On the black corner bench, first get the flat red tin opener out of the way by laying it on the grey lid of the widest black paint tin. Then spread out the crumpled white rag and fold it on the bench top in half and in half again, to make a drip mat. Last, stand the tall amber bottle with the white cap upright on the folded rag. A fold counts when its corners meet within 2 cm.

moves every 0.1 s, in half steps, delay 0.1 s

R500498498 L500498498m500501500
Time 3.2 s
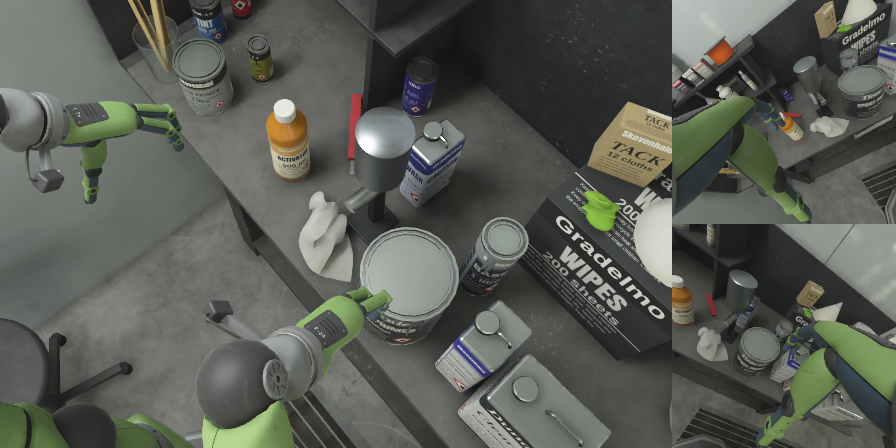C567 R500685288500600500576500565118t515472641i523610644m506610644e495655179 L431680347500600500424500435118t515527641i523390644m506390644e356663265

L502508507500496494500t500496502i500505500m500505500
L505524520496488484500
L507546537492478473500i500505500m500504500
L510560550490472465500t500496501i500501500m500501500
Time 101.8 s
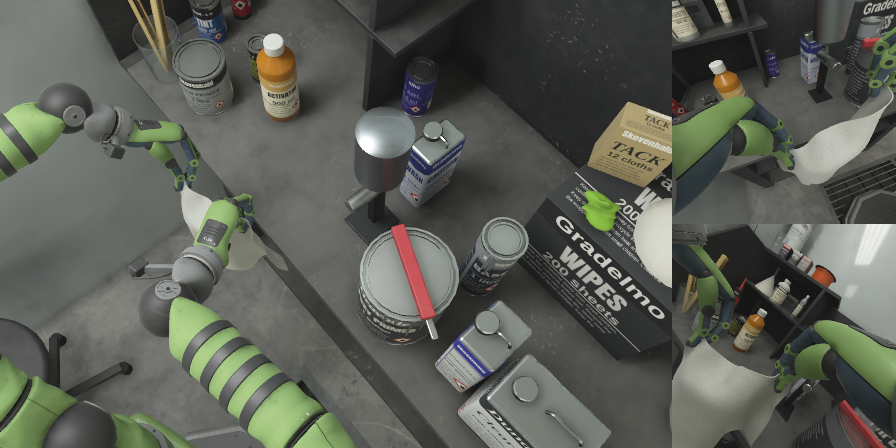C567 R462730346522590539533456583000t513535645i524545645m506546644e511684235 L431743374513594469423490437000t514467646i523455644m507454644e338688307

R491564485498560500500e418532562 L496504524534502535500
R491556487498552500500m500494497 L497504522530502530500
R494544490498542500500 L498506516523502524500
R496528493498524500500 L500502508515502514500
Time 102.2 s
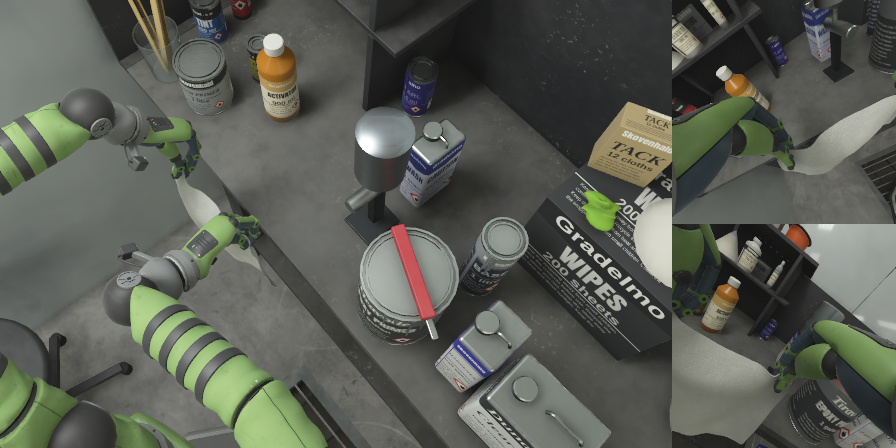C567 R462742344535590528561456565000t514535646i524546645m506546644e497688245 L429745381491599490424487436000t514467646i523455644m507454644e348677302

R497510495500512498500
R499500496
hold
hold
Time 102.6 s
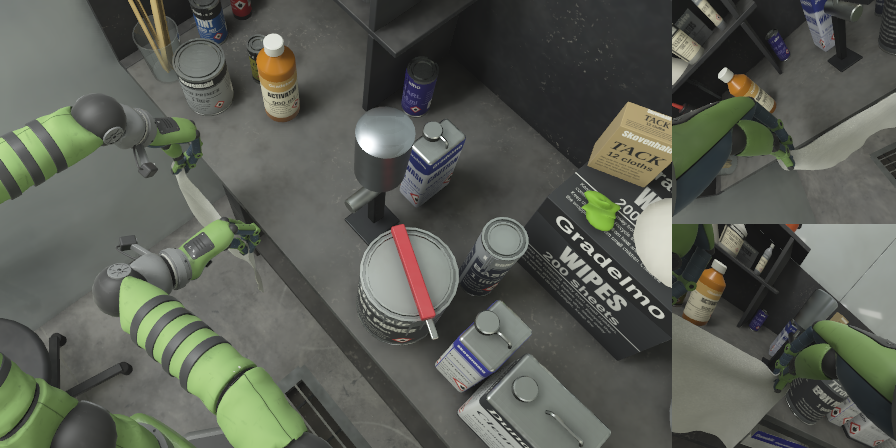C567 R461745343538589523568456558000t514535646i524546645m506546644e492691248 L428745383485599497425487436000t514467646i523455644m507454644e352674301

hold
hold
L499498498
hold
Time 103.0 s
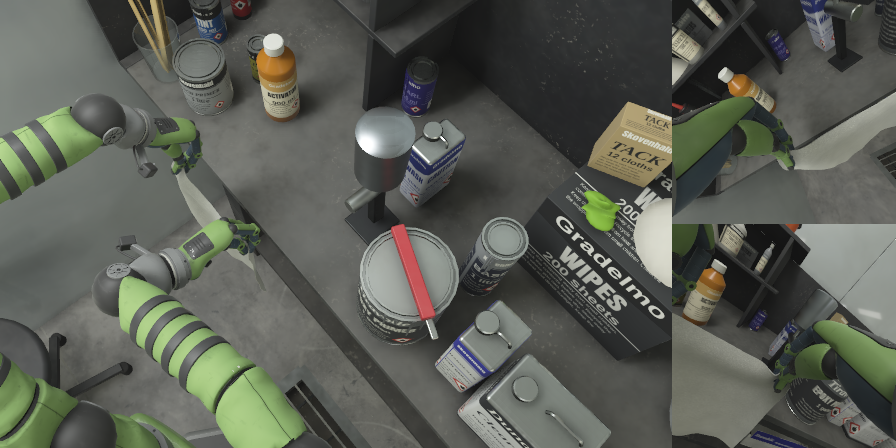C567 R461745343538589523568456558000t514535646i524546645m506546644e492691248 L428745383485599497425487436000t514467646i523455644m507454644e352674301

hold
hold
hold
hold
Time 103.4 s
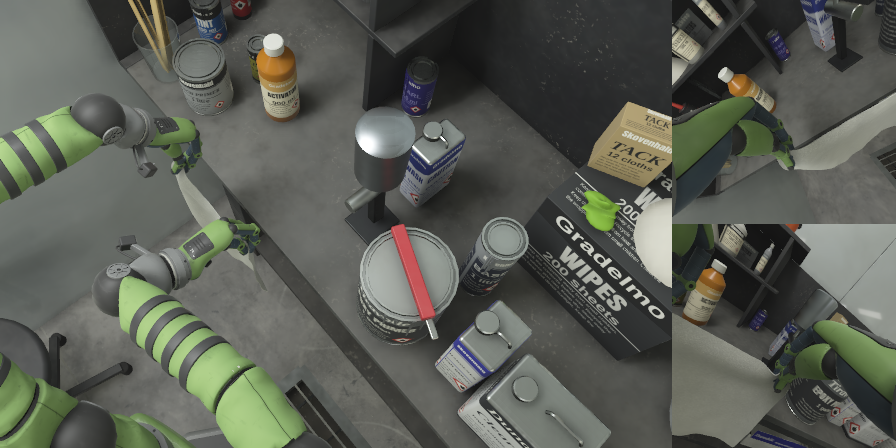C567 R461745343538589523568456558000t514535646i524546645m506546644e492691248 L428745383485599497425487436000t514467646i523455644m507454644e352674301

hold
hold
hold
hold
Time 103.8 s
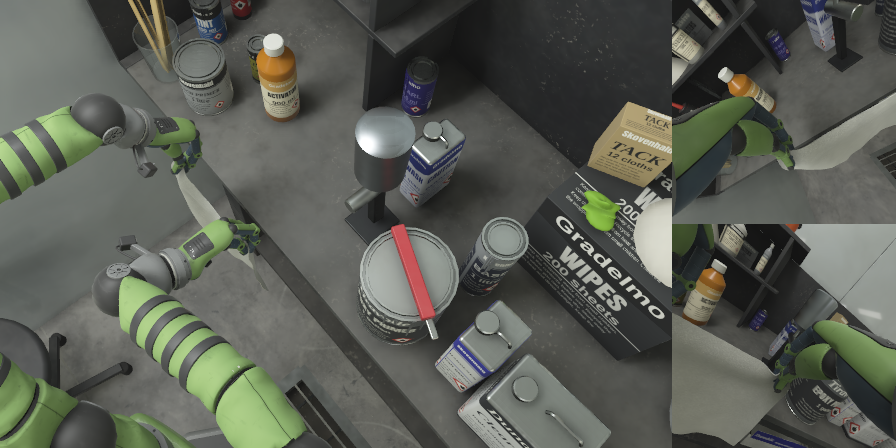C567 R461745343538589523568456558000t514535646i524546645m506546644e492691248 L428745383485599497425487436000t514467646i523455644m507454644e352674301

hold
R506526501 L504526501501502502500
R511558507 L509556504503504503500e516498517
R516594512e511542530 L516590510505506503500e528498528
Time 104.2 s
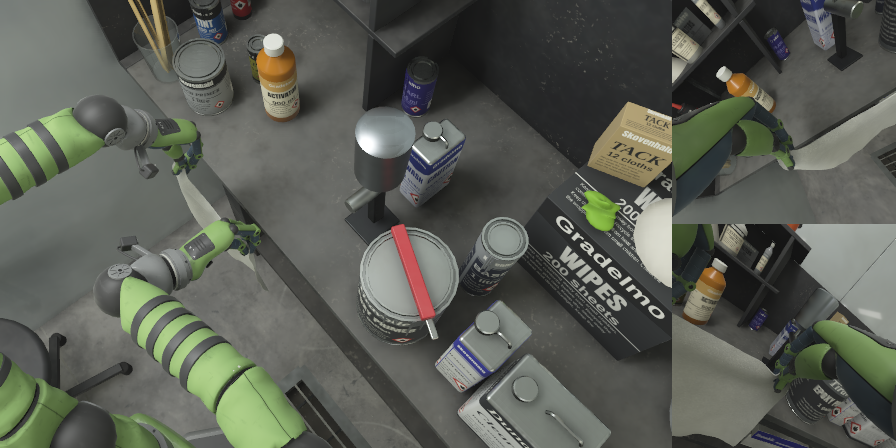C567 R462750344538589523568456558000t514535646i524546645m506546644e492693250 L429750384484599497424486436000t514467646i523455644m507454644e354674302

R518608517e512552534 L519606515505508503500e533504539
R524604520e513554532 L524604520507508504500e530514551
R530592522 L527592523507508504500e510538566
R536578528 L536576530508508502500e494560581
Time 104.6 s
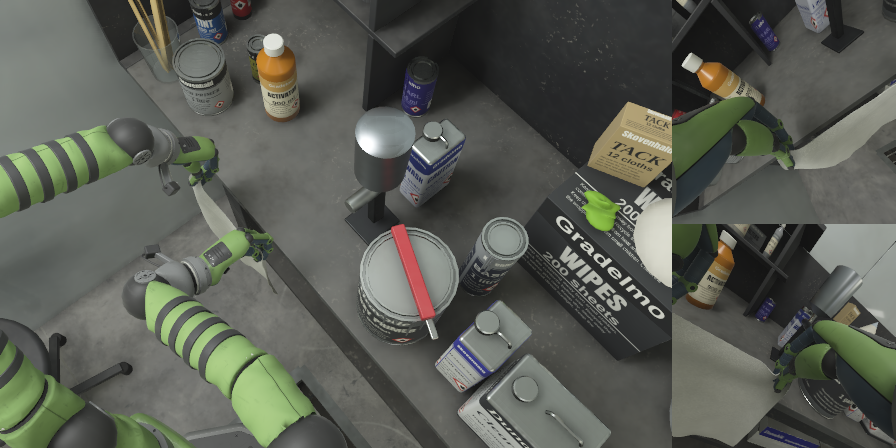C567 R466769348538589523568456558000t514535646i524546645m506546644e495702256 L433769388482598501422486440000t514467646i523455644m507454644e359676311

R547564541 L549564541507510504500e501570593
R563550553 L563552553507512504500e522568594
R576536560 L574538560507512504500e537564590
R578526561 L574526560507510504500e544562579
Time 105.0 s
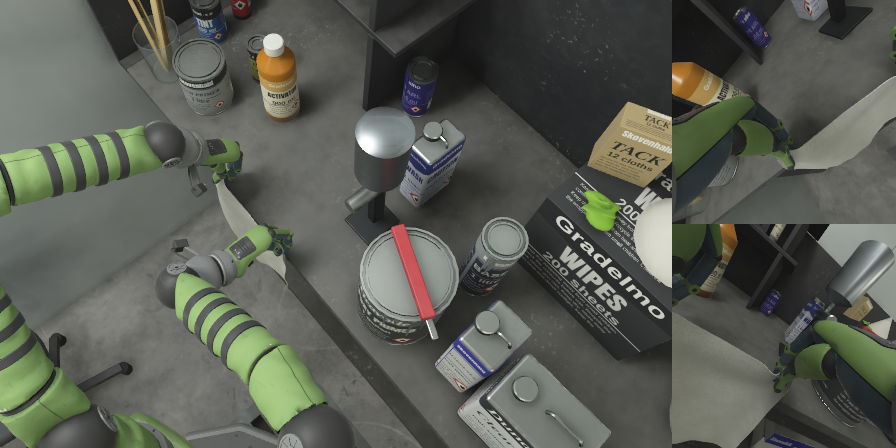C567 R475780356538590523568456558000t514535646i524546645m506546644e497708259 L442780396480598505418486444000t514467646i523455644m507454644e360686324

R570514557 L568514558
R565508551 L564508555
R562504551 L563504553
R562502551i496487494m499494497 L563504553
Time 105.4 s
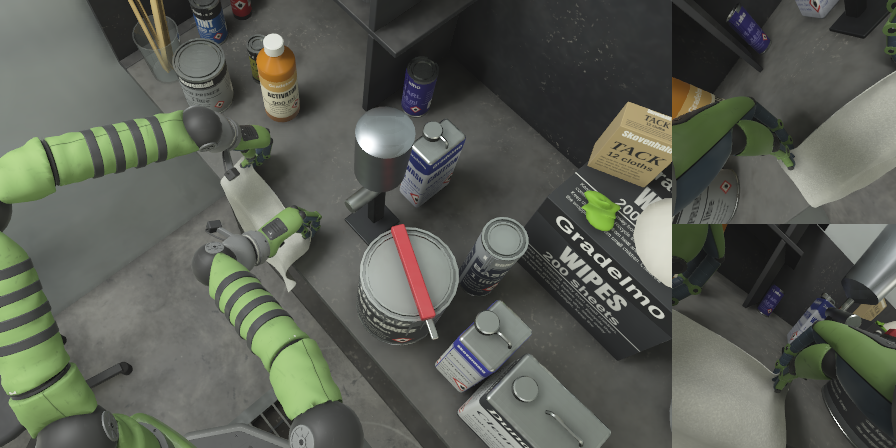C567 R488783367538590523568456558000t514535646i524546646m506546644e500715261 L456783407478597508417486446000t514467646i523455644m507454644e368697338

R562500551 L561502552
R562500549 L563500553
R564500549 L563500553e556566547
R561500546 L560500550e557564543
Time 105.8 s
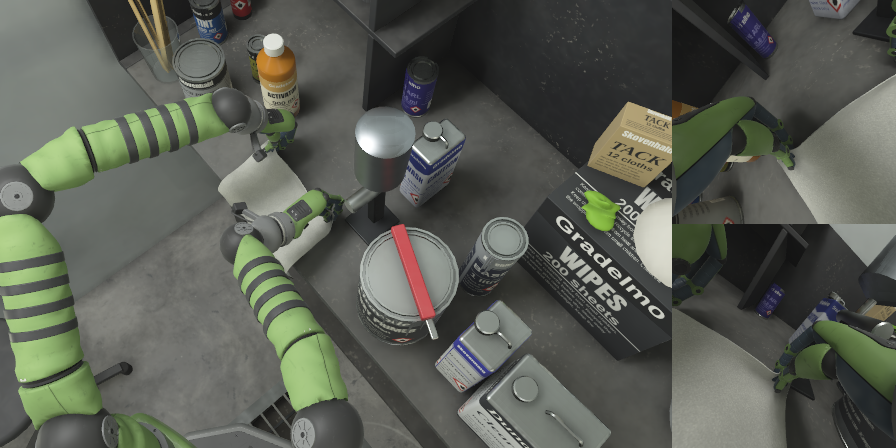C567 R501784378538590523568456558000t514535645i524546646m506546644e500721263 L469784419478597508417486446000t514467646i523455644m507454644e381710349

R552500540 L549502541
R538500528e500536508 L536500530
R523498514e500526506 L519498515
Re500512502
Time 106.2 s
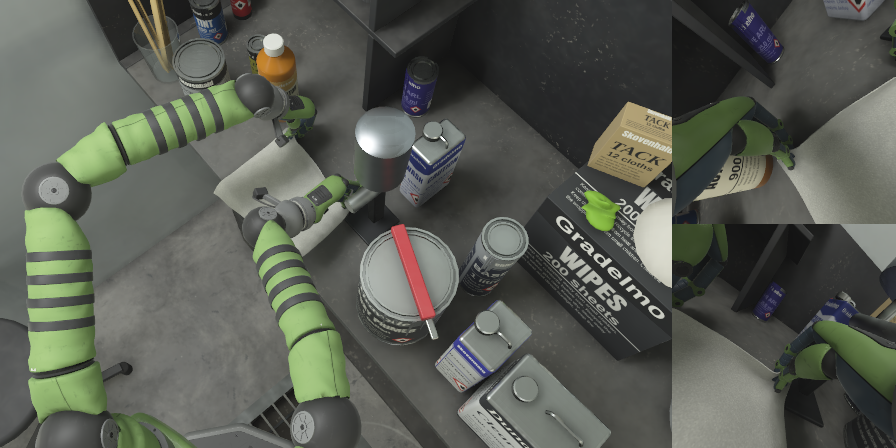C567 R508785384538590523568456558000t514536645i524546646m506546644e499726265 L477785425478597508417486446000t514467646i523455644m507454644e388716353

Rt502516498 L500496498
hold
hold
hold
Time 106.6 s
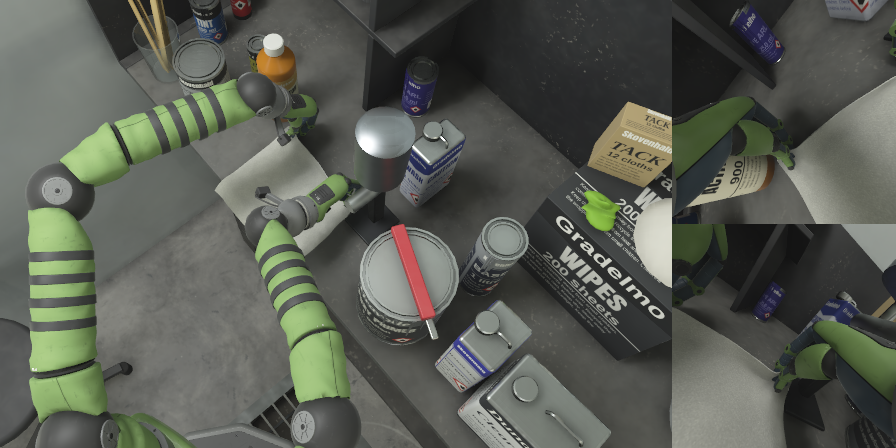C567 R508785384538590523568456558000t514536645i524546646m506546645e499727265 L477784426479597509417486446000t514467646i523455644m507454644e390717354

hold
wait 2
Rt502515499i496487494m500494497 Lt501485499i497509496m499506497
R503496497t502504500i498497496m500502498 L500496500t501495501i499500498m500498499e500516506
R504496499t501489501i499512498m501514499 Lt501510501i500487499m500486499e500522508
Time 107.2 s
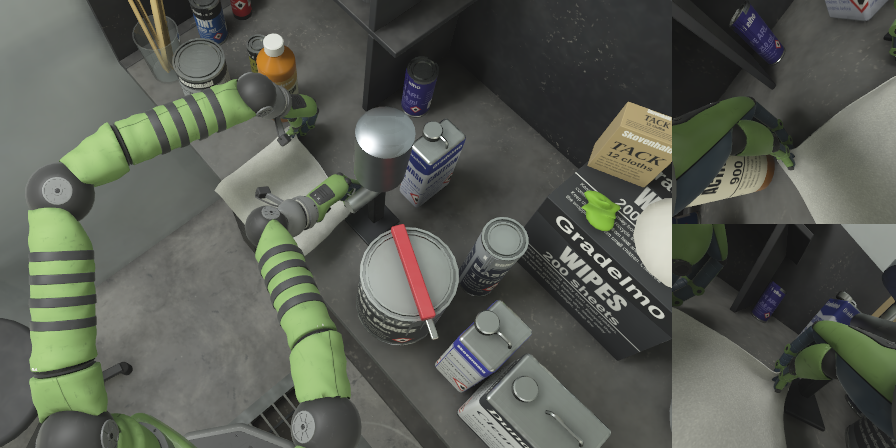C567 R508785385538589523568456558000t514536646i524546646m506546645e499727265 L477784426479597509417486446000t514467646i523455644m506454644e390717354

Rt501480501i499519498m500513498 Lt501518500i500483499m500483499
Rt501479501i499519499m500516500 L502496499t500519500i500481500m500484500
R500492498t500487500i500510500 L505492497t500510499i500490500
R501490502500498502500t500490499 L508486500t500503500i500496500
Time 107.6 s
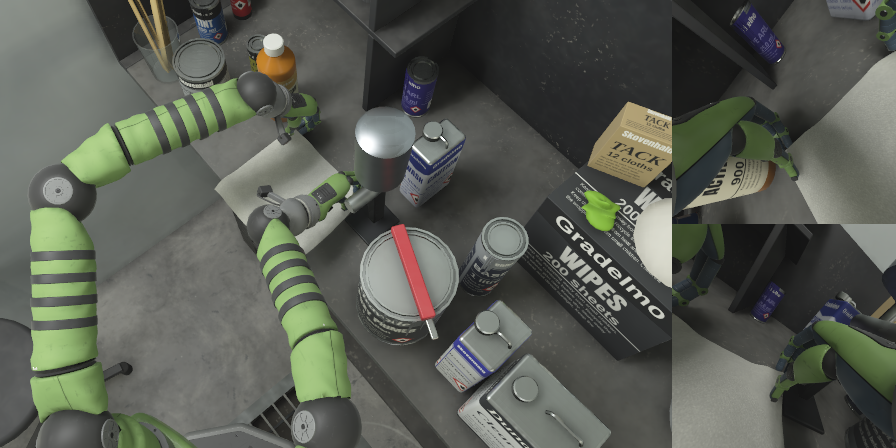C567 R509784385538589523568456558032t515519647i523567644m506565643e499727265 L477784426478597509417486446035t515484647i523434643m506434644e390719355

R504482507t500492499 L512478501
R504470509t500493499i500499500 L515468500
R500456506502500499500t500499500 L509456496503502497500
R484438490508500494500t500502500 L488440483506502491500
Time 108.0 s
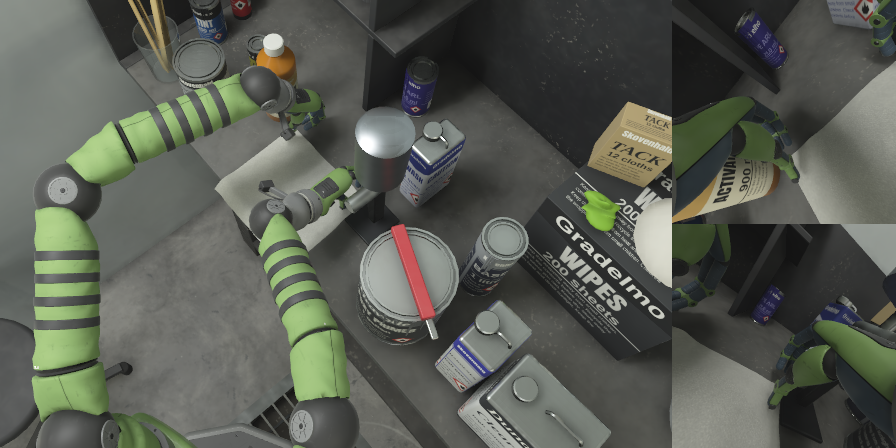C567 R510781387537590523568457559039t515512646i523567644m506567644e498727265 L480780427479597509417487446036t515485647i523434643m506433644e392719355

R465428468511498490500t500503500 L463428466508502484500
R439434448514496487500e513432474 L438430443510502478500
R426450434514496487500e509436473 L422446427511502474500e365448439
R417468430514496487500e498446477 L414464416511502474500e365438421
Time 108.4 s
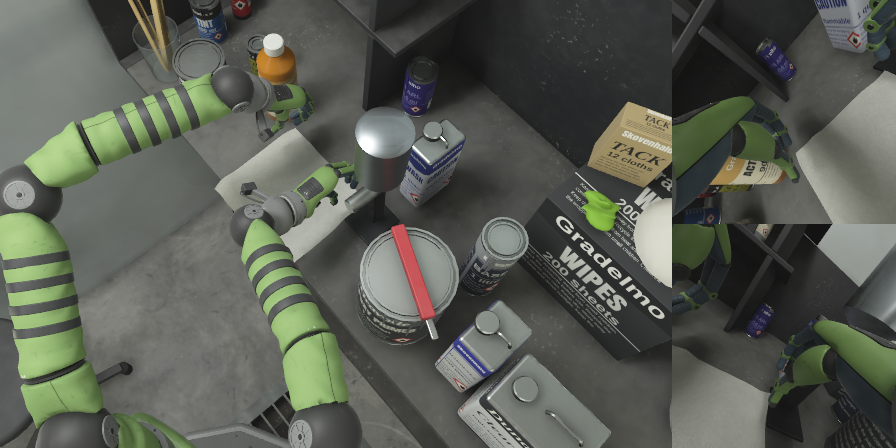C567 R502769381543585530564448556036t515515646i523566644m506567644e499717262 L472768420490598515415499447036t515485647i523434643m506433644e379710349

R417476430514496487500e486452480 L412476416510502476500e387420399
R423482435513498489500e481464487 L422482423507502479500e414422400
R439486446510498492500 L436486434506502483500
R463492466505500495500 L461492459503502488500
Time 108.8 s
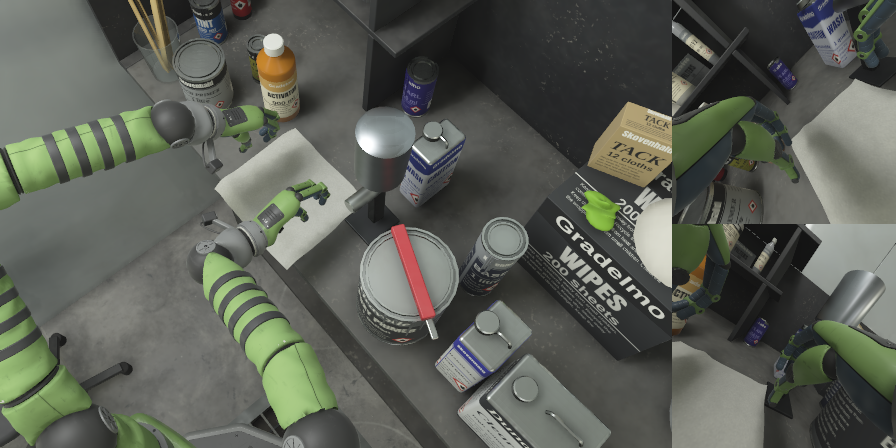C567 R488764369549578539558438553036t515516646i523566644m506567644e498707257 L458764406505598522415515449036t515485647i523434643m506433644e357696332

R483494485 L480496481
hold
L500498498
R501498496
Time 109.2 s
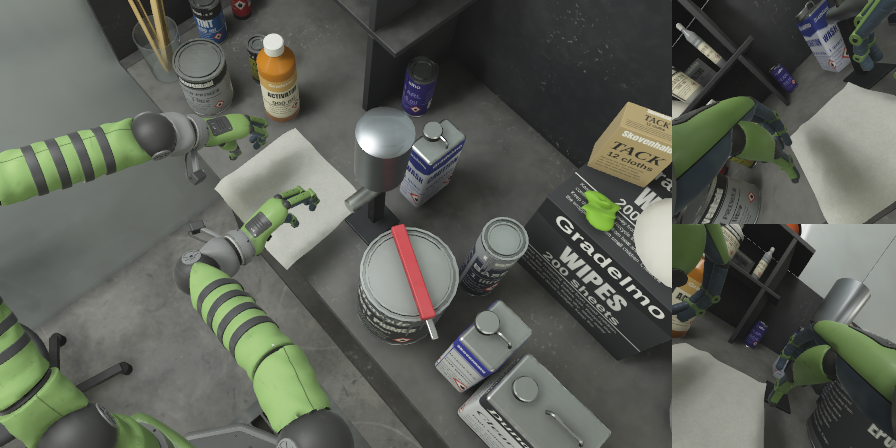C567 R485763367550577540557436552036t515516646i523566644m506567644e496705257 L454763403509597522416519450036t515485647i523434643m506433644e352693325

hold
hold
R489508487506498493500t500496500i500504500m500504500 L489506487505500489500t500504500i500496501m500496500
R481516479514496487500 L479516478510502478500
R474520473516494485500t500496500 L472520472513502472500i500497500e458496461
